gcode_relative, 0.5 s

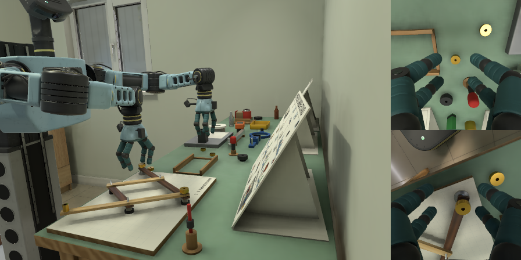R 343 1 41, 0 1 -100, 51 86 0, 57, tips 19 -37 131, 19 36 131, -19 37 131, -19 -37 131. L 536 261 91, -1 0 -100, 21 98 0, 36, tips 19 26 131, 19 -26 131, -19 -26 131, -19 26 131. Base. Camera 743 -838 326, -22 96 -20, 98 21 -5

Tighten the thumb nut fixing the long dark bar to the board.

T1 G91 G1 X-1.0 Y6.4 Z-1.5 A-0.6 B-0.1 C9.4 S38.9
T1 M100 (thumb) 0.0 6.4 -0.5
T1 M100 (index) 0.0 -6.9 -0.5
T1 M100 (middle) 0.0 -7.4 -0.5
T1 M100 (ring) 0.0 7.4 -0.5
